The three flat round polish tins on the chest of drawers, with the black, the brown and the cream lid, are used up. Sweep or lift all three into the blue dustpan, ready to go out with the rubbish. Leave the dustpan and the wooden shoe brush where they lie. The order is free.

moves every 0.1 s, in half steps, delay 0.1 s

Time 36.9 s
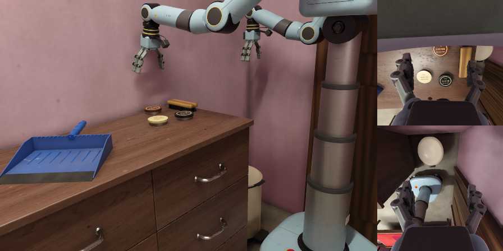C519 R580551651500600500570500571104e634519598 L458549574486598516576500565104e528501515

R500544500e500546500 L502542498e500546500
R500546500e500546500 L500544498e500546500
R500546500e500546500 L500544500e498546500
R502548498e500548500 L500546500e500546500
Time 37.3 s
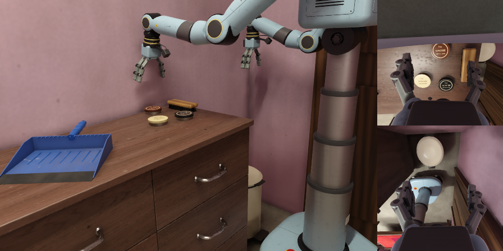C519 R580560651500600500570500571104e634528598 L458558574486598516576500565104e528510515

R502546498e500546500 L500544500e500546500
R502544498e500546500 L500540500e498546500
R502546498e500546502 L502540500e498546500
R502550498498500498500e500546500 L502542500e500548500
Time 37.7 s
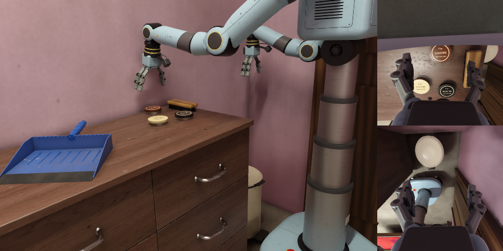C519 R581569651500600500570500571104e634537598 L458566574486598516576500565104e528520515

R502550498e498546502 L500544498e500548500
R502548498e498546502 L500542498e498548500
R502544498e500546500 L500538498e498546500
R502536498e498544502 L502528500e498544502
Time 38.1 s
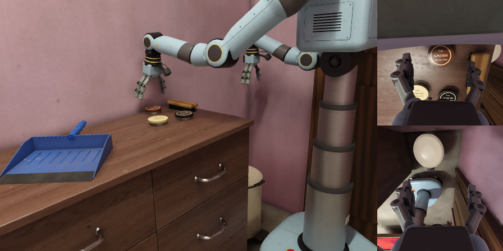C519 R581579651501600499570500571104e634546598 L458575574486598516576500565104e527529515

R502524498e498532502 L500518500e498532502
R500510500 L500508500
R500502500500500500500
hold
